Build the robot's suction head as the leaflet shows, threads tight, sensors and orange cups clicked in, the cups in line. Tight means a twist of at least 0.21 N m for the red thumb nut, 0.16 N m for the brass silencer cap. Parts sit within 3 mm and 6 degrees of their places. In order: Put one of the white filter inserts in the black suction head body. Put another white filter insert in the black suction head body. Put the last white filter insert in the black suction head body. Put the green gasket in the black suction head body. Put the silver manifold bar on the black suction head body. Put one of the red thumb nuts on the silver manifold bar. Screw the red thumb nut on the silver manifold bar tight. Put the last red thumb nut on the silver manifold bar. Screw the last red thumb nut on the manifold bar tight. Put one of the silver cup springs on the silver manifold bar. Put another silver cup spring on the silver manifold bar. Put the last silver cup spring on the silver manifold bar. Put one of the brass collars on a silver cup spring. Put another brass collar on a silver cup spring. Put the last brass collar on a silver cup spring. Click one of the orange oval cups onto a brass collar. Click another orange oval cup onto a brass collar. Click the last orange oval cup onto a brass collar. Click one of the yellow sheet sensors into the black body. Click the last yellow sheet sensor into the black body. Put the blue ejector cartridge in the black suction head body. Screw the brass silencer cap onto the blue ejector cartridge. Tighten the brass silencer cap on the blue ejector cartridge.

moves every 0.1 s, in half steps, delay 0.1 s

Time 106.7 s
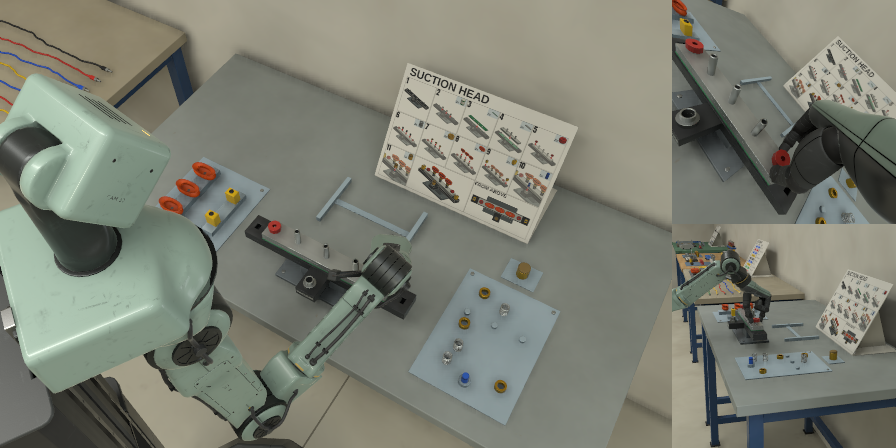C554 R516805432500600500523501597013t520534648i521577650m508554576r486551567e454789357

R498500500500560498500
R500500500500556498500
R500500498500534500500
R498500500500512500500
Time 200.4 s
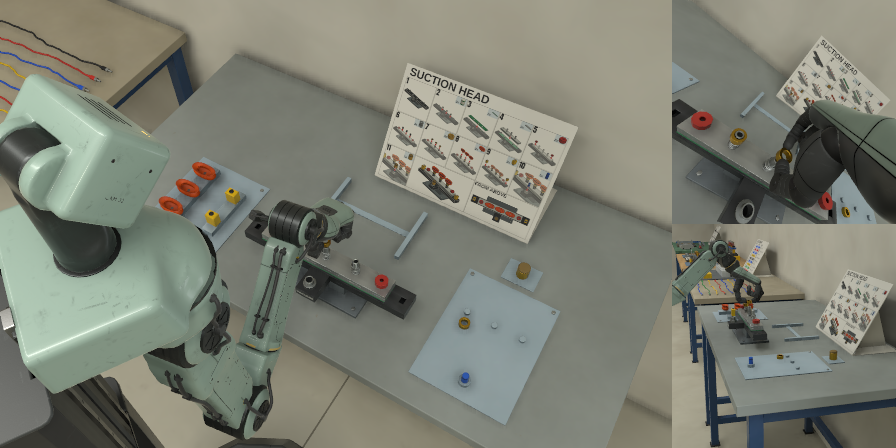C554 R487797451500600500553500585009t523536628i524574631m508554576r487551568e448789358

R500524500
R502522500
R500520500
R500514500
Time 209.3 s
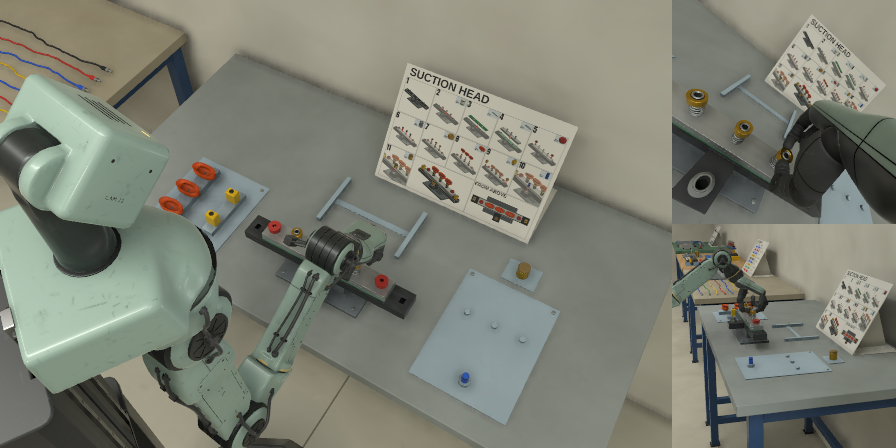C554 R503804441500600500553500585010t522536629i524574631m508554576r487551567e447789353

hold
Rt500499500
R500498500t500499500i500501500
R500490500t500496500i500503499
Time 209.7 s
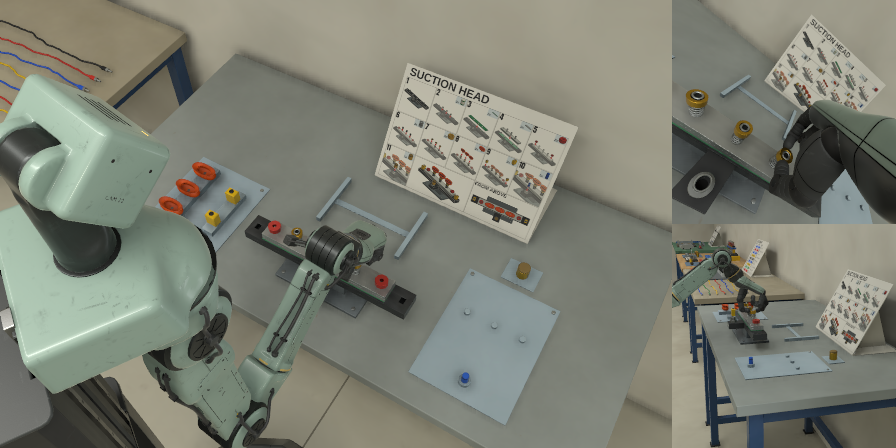C554 R503803441500600500553500585012t522534629i524576631m508554576r487551567e447789353

R500484500t500492500i499508499m500499504r500499504
R500482500t500494500m500498508r500497507
R500484500t500499500m500498509r500497508
Ri500501500m500499508r500499507
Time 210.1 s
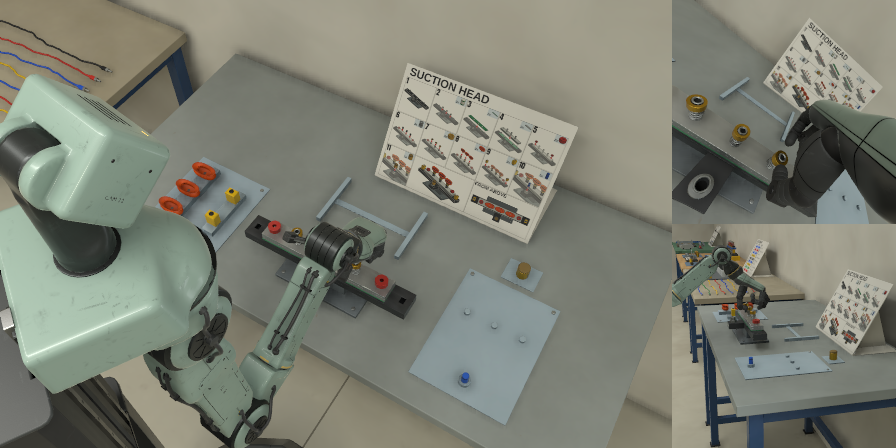C554 R503800441500600500553500585022t522527629i523584630m508553582r487549573e448789354

Rm500500505r500500505
R500500500m500501503
Rm500500502
Rr500500501
Rt501498505i499504507m500500501
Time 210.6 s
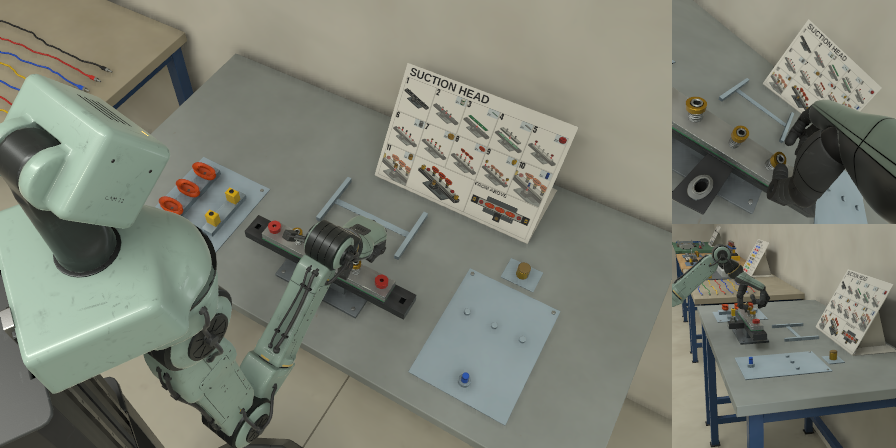C554 R503799441500600500553500585020t522529629i523584630m508552589r487548579e448789355

Rt500487515i497517517
Rt501471519i497531517
Rt498467512i499529509
Rt497475503i500520500
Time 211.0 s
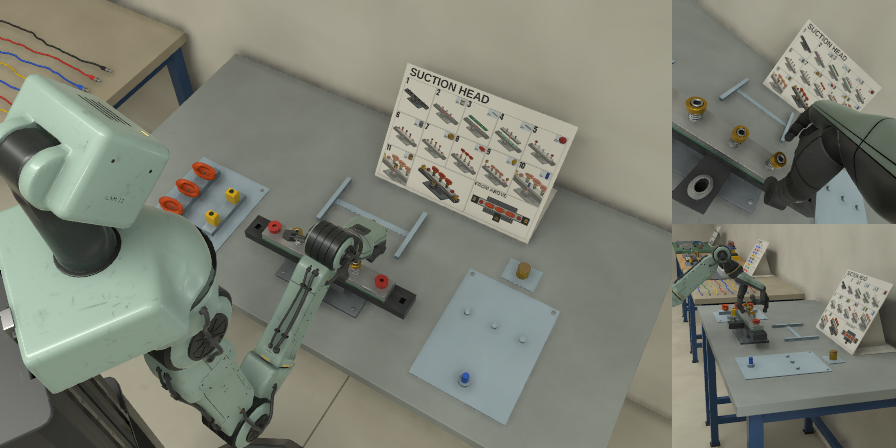C554 R503800441500600500553500585065t523501649i519616650m508552590r487548580e448789355

hold
Rt498494499i500504499
hold
hold
hold
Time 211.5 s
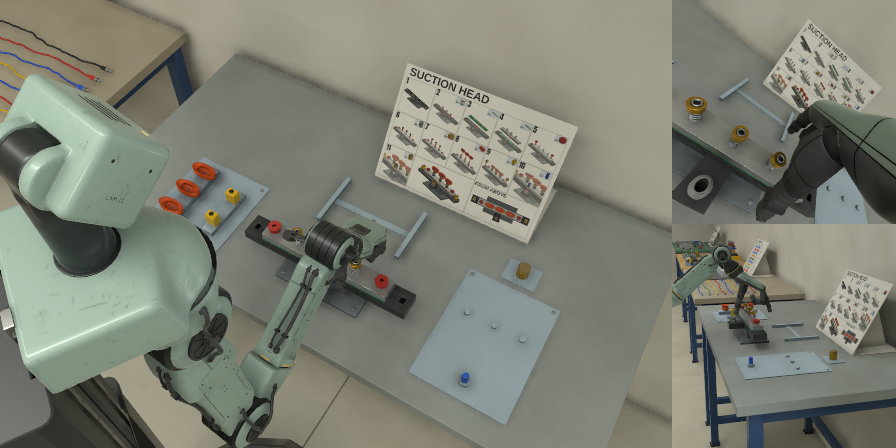C554 R503800441500600500553500585083t519487647i519625648m508552590r487548580e448789355

hold
R481498510t501501500i500493502
R459496521t500504501i500489502
R437496532t500507501i500488501
R422498540t500509501i500489500
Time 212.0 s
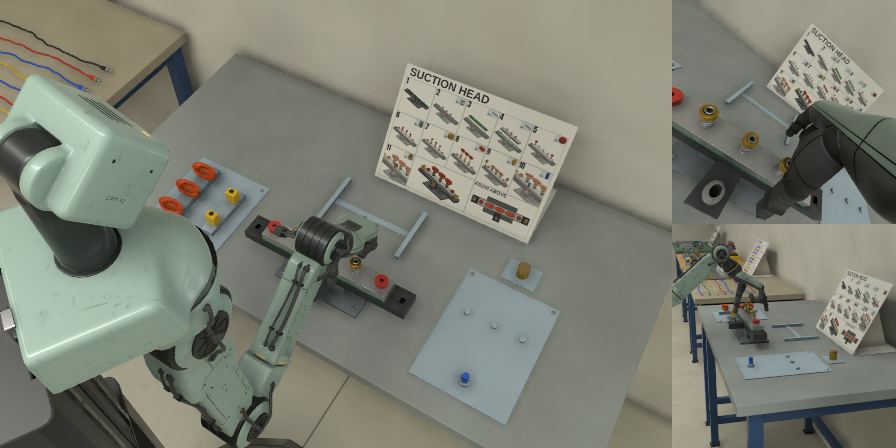C554 R497799444500600500553500585075t519490648i519616650m508552590r487548580e447789355

R413498545500500500500t500510500i500490500
R409498546t500510500i500490500
R409498548t500510500i500490500
R407500550t500510500i500490500
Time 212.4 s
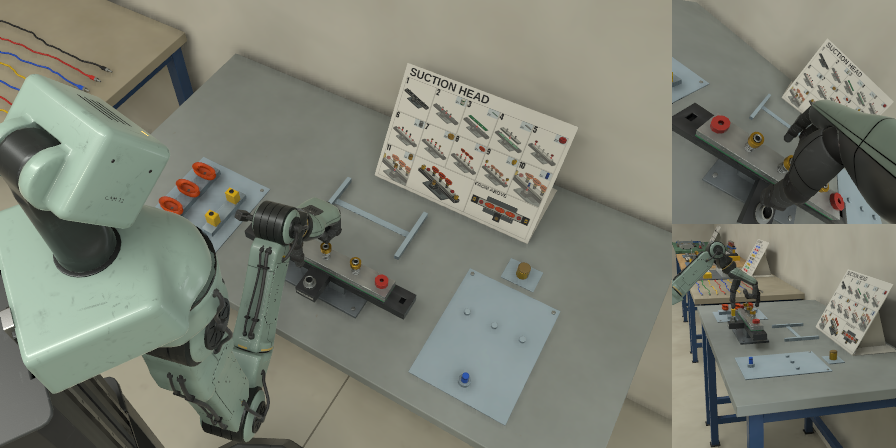C554 R477799454501600500553500585055t519503649i520602650m508552590r487548580e446789356

R407502548t500511500i500490500
R407502548t500511500i500495500
R407502548t500510500i500495500
R407504548500500502500t500499500i500499500
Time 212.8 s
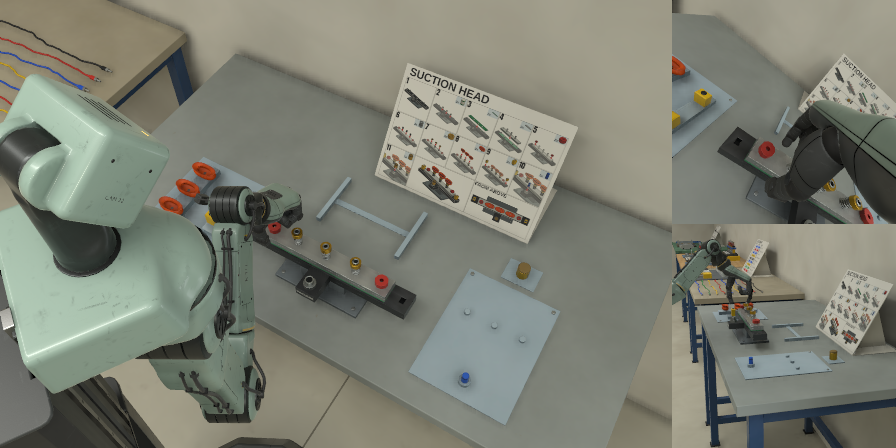C554 R456799464501600500553500585036t519517649i520592650m508552590r487548580e445788363

R407506548t500502499i500493499m500500499r500500499
R407506548t500501500i500499500m499500500r500500501
R409506548t500505500i500499500r500500501
R407508548t500505500m500500501
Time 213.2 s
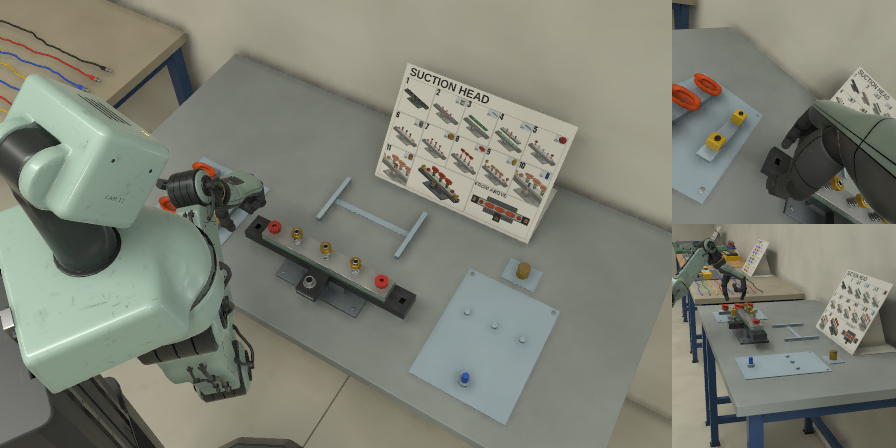C554 R435800475501600499554500584032t519519649i520588650m508552589r487548580e440786373

R407510546t500502500i500497500m501500500r500500499
R407510546t500506499i500493499m500500497r500500497
R409512546502500500500t500499500i500501500m500501500r500500499
R411514547t500501500m500500501r500500501
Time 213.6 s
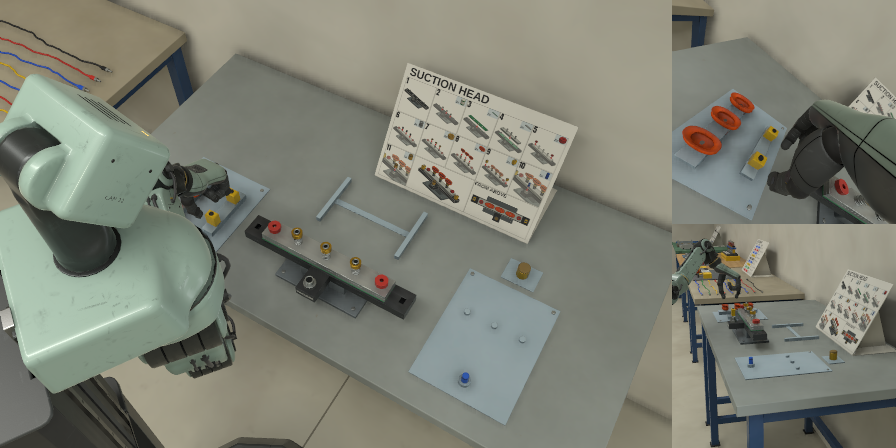C554 R415803485501600499554500584024t519525648i520584649m508552588r487548578e432782384

R418518543t500499501
R424518538
R437518532
R450516526
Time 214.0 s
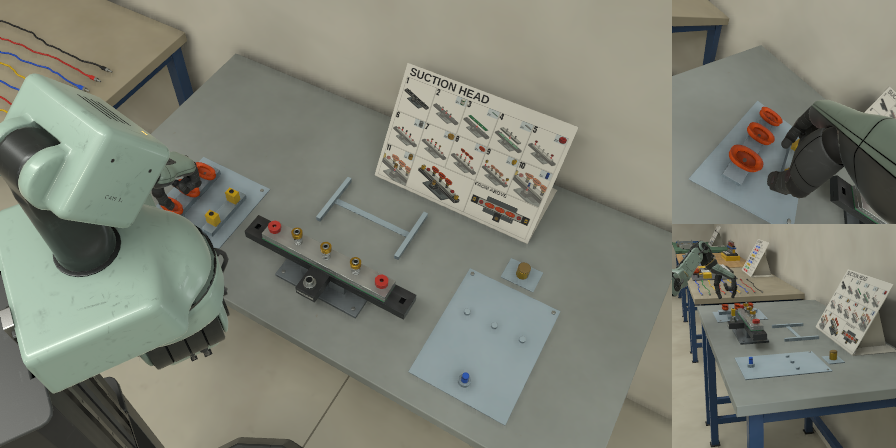C554 R396807494501600500554500584028t519524649i520588650m508552590r487548580e422777393

R465514520
R478512511
R489508507
R498502502
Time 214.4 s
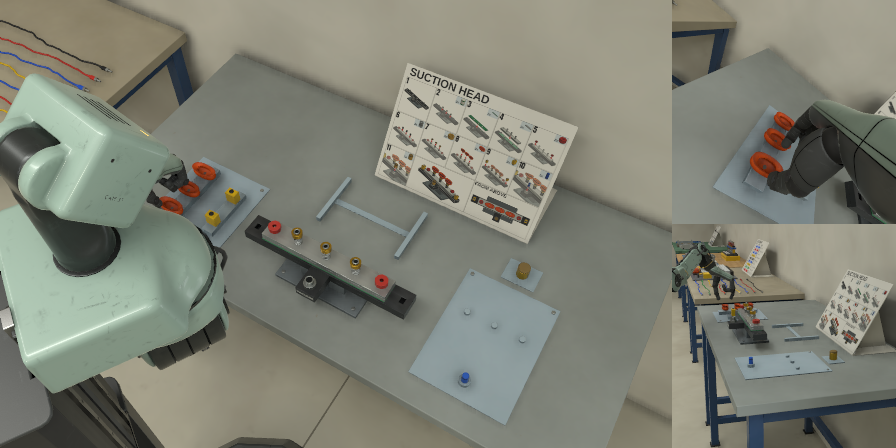C554 R389810498501600500554500584027t519524649i520588650m508552590r487548580e418773397

hold
hold
hold
hold
R500518500
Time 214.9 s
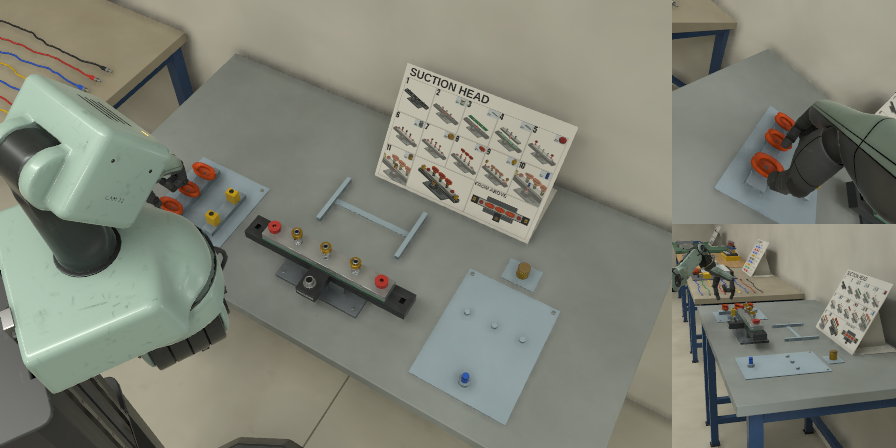C554 R389810498500600500554500584027t519524649i520588650m508552590r487548580e418773397

R500536500
R500542500
R500538500
R500530500
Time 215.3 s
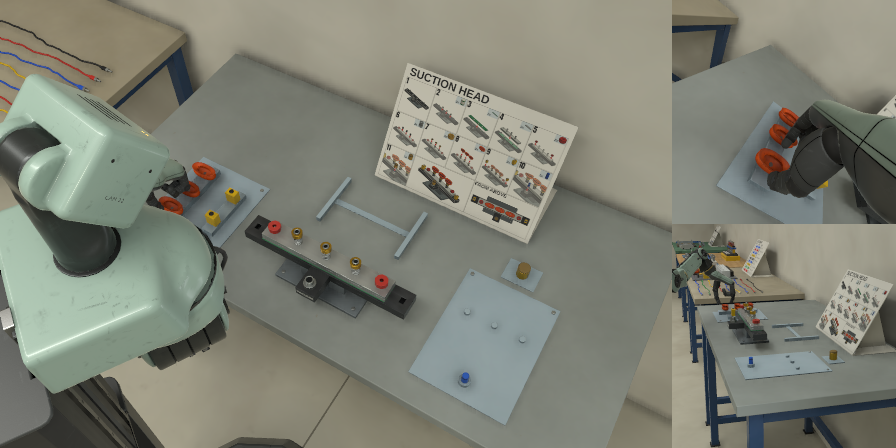C554 R389816498500600500554500584027t519524649i520588650m508552590r487548580e418774397

R500522500t500504499i499499500
R500512500t500507499i500496500
Rt500506500
R500500500i500495500
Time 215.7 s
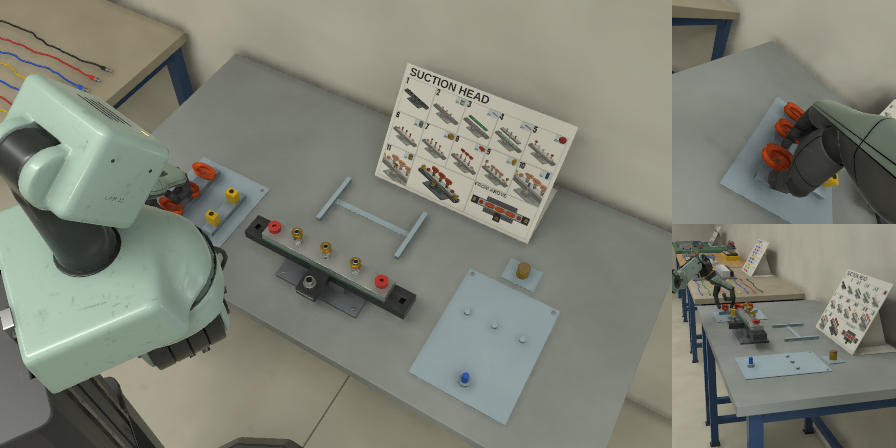C554 R389821498500600500554500584023t519527648i520587650m508552589r487548580e419775396

Rt500503500i500496500
Rt500504500i500496500
Rt500504500i501495500
R500500500t500499500
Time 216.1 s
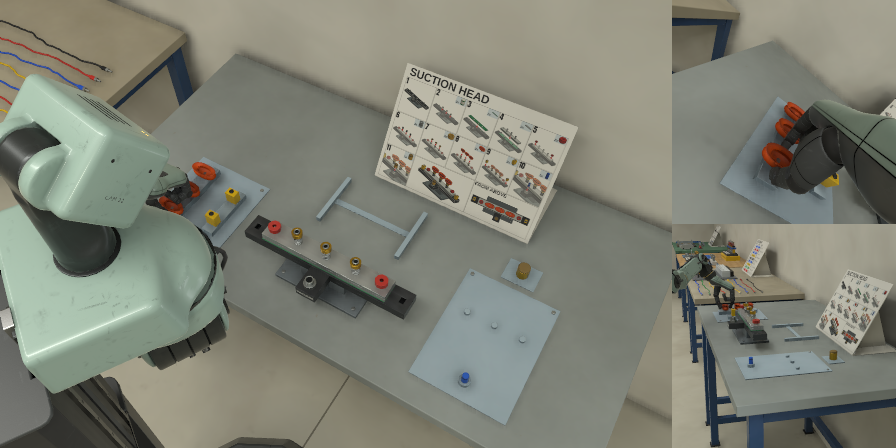C554 R389821498500600500554500584016t520532649i520582650m508552589r487548580e419775396

Rt500504499i500497499
Rt501514497i501488497m500500497r500500497
Rt502524493i503480494m500500496r500500496
Rt503526492i504477493m500500496
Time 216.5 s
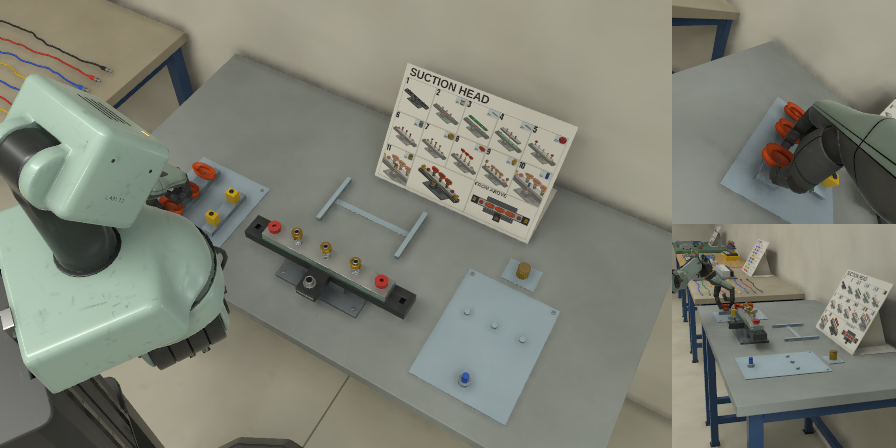C554 R389821498500600500554500584014t519533649i520580650m508552589r487548579e419775396

Ri504477493m500500496r500500496
R500498500m500500496
R500478500m500500496r500500497
R502454498i503477492m500500496r500501497
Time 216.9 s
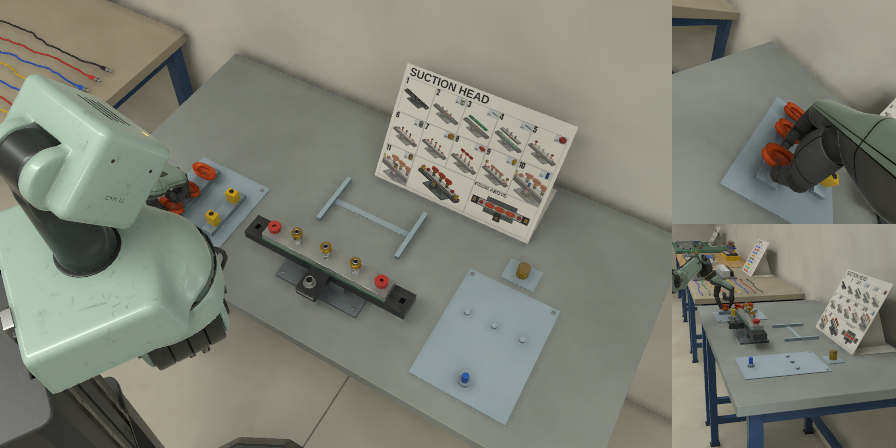C554 R389821498500600500554500584012t520535648i521579650m508552583r487548574e419775396

R513432494
R528420486m500500497r500501497
R550424474
R570434463t503525492m500501497r500501498
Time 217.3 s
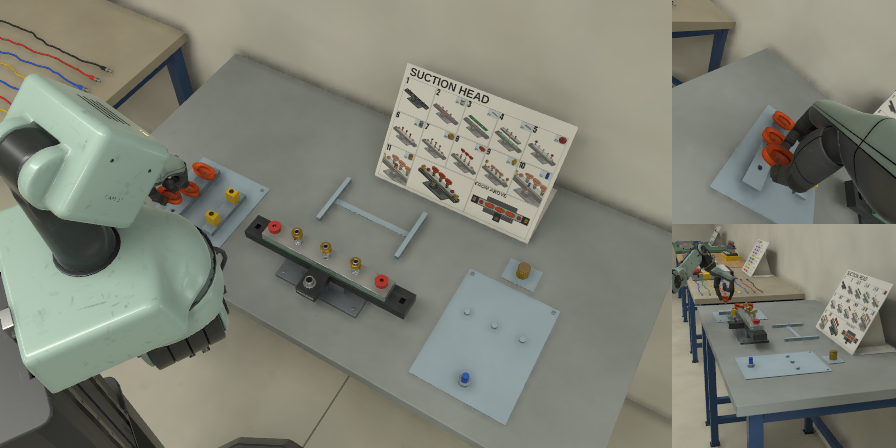C554 R392808497500600501554499584012t520535648i520579650m508553579r487550570e419775396

R582446457
R589456453m500501499r500502498
R591464454
R593470452
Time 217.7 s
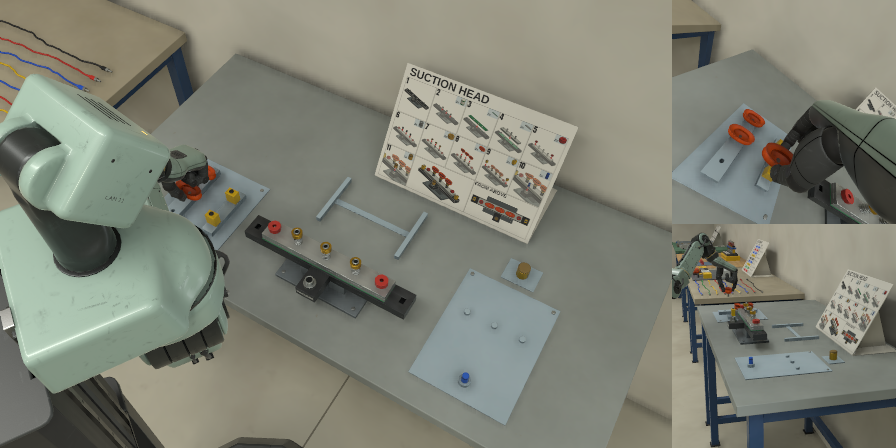C554 R409795488500600501553499585012t520535648i520579650m508554576r487551568e427779390

R593474452
R595478450
R595482450
R595482450
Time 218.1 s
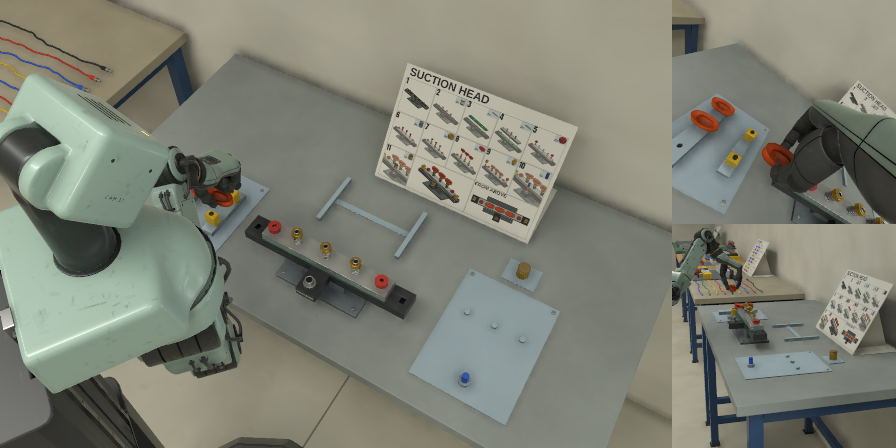C554 R430789478500600501553499585012t520535648i520579650m508554576r487552567e436783383

R597484450
R595488450
R595490450
R595490450
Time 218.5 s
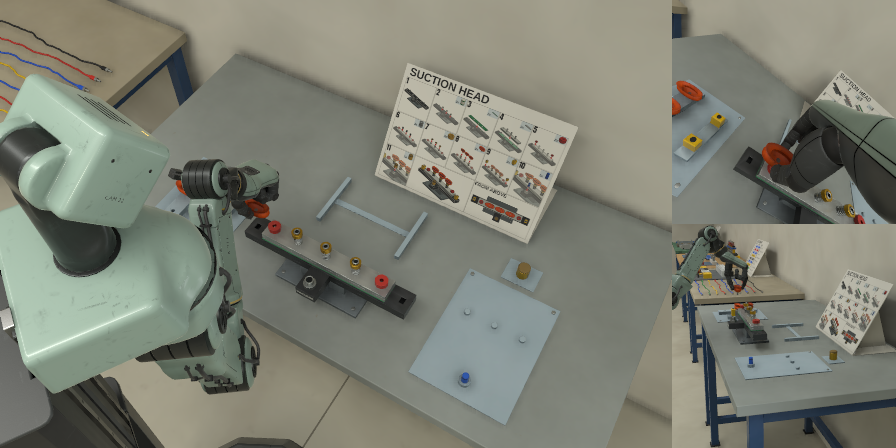C554 R451785467500600501553500585012t520535648i520579650m508554576r487552567e443786375

R595492450
R595494450
R595496450
R593500452
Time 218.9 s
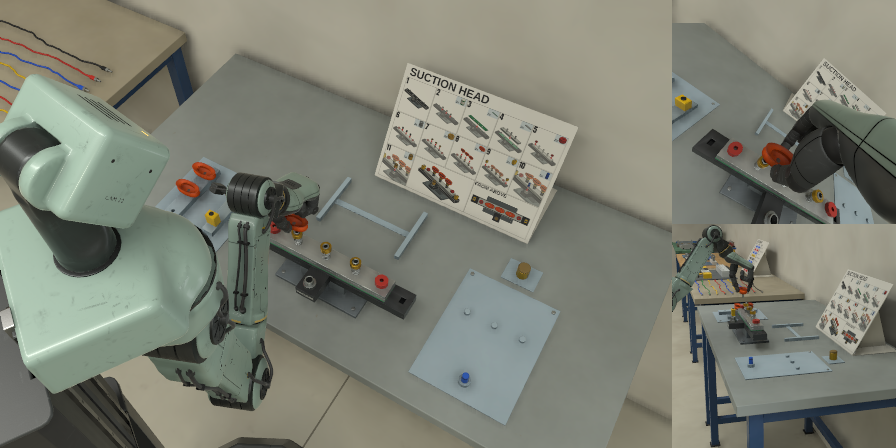C554 R472783456500600501553500585012t520535648i520579650m508554576r487552567e448787368

R589502455
R580504458
R567506465
R554506471
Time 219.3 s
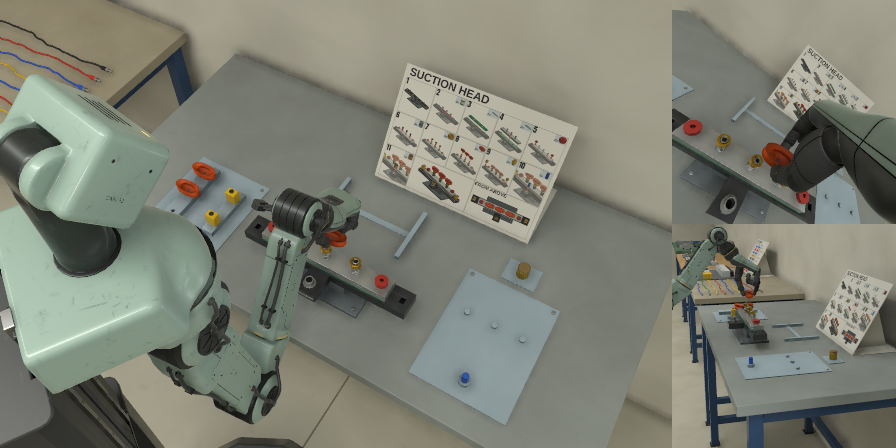C554 R492784446500600501553500585012t520535648i520579650m508554576r487552567e452788364

R541506479
R528506486
R513504492
hold
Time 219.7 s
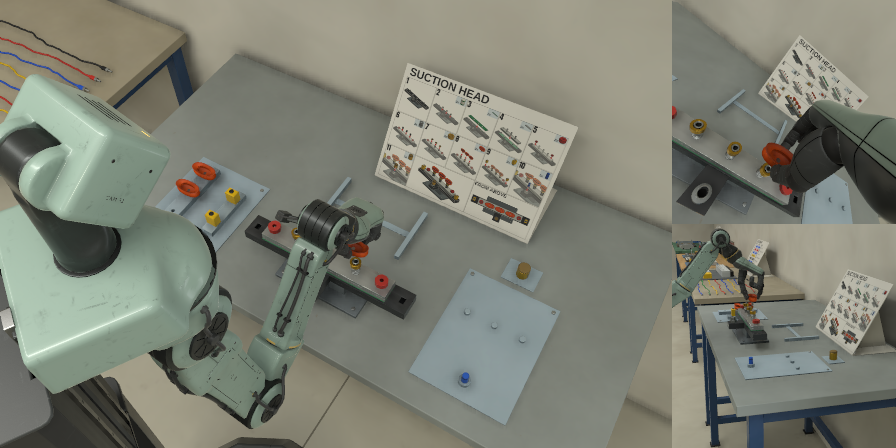C554 R502785441500600500553500585012t520535648i520579650m508554576r487552567e454788363

hold
hold
R500510502
R500520502
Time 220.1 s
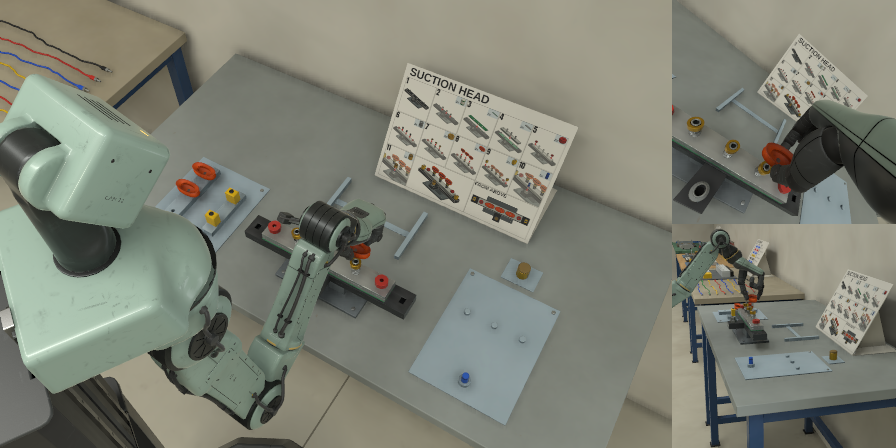C554 R502785441500600500554500584012t520535648i520579650m508554576r487552567e454788363

R500524500
R500524500500498500500
R498524500
R500522500
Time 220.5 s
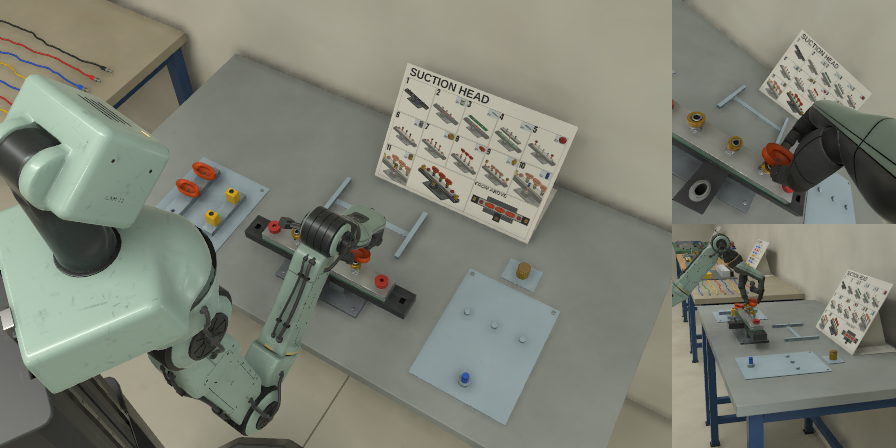C554 R502791441500600500553500585012t520535648i520579650m508554576r487552567e451789359

R500518500
R500514498
R500510500
R500508500
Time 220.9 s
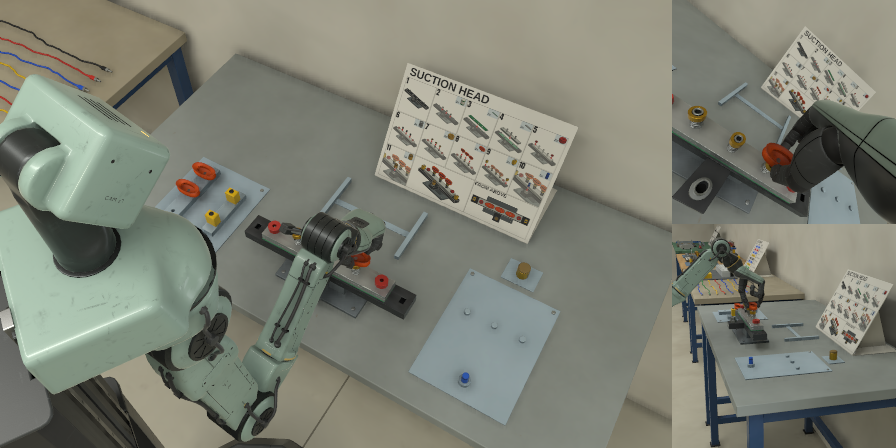C554 R502794441500600500553500585012t519535648i520578650m508554576r487552567e450789357

R500502500
R500496500
R498494500
hold
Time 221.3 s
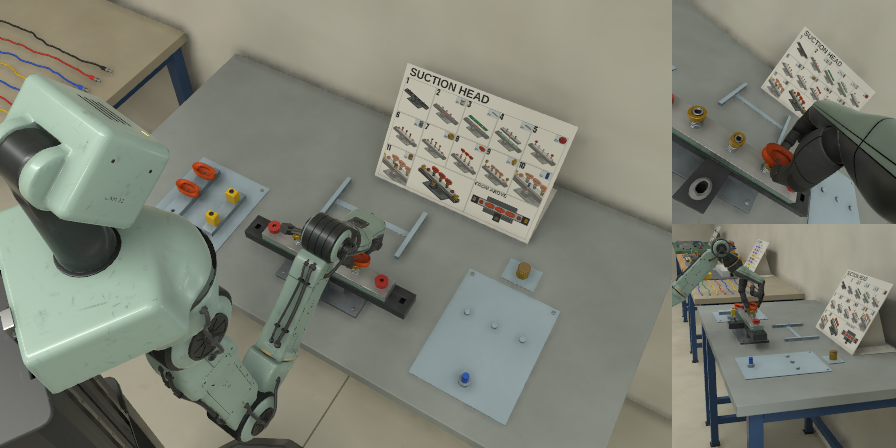C554 R502794441500600500553500585012t520534648i520578649m508554576r487552567e450789358

hold
R500498500t502513497i502488497
R500502500t500499500i500499500
Ri500501500
hold
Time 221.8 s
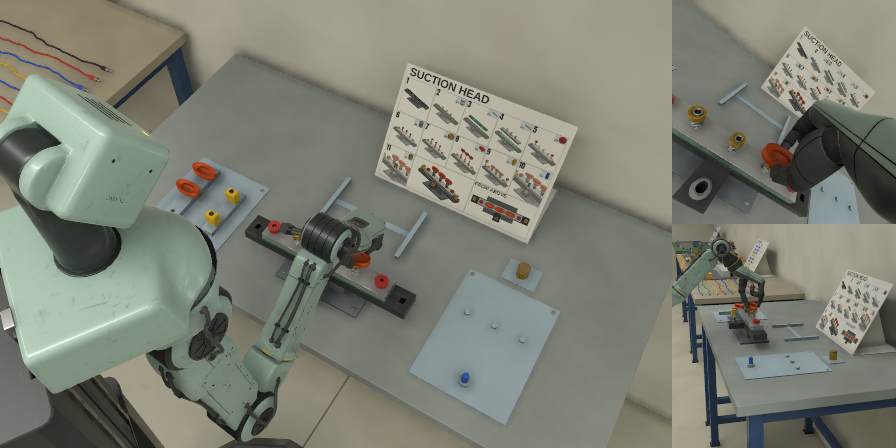C554 R502793441500600500553499585014t520534649i520579650m508554576r487552567e450789357

Rt500499500i500500499
Ri500501500
Rt500495500i499505500m500500501r500500501
R500498500t500492500i499508501m500499506r500498505
R500478500t500494500i499506500m500500507r500499506
